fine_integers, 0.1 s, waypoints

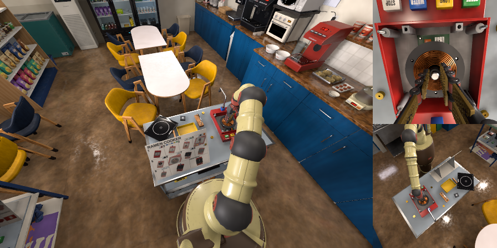R 628 -439 82, 0 0 -100, 10 100 0, 24. Base. Head -19 53. Camera 52 159 1014, 57 -19 -80, -33 -95 0
62784,-43888,8243,1526,31355,20,2353,0,0,0,-3319,9230

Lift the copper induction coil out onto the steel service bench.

61343,-45323,14086,1475,31359,-42,1425,5,-3,-2,-3254,9239
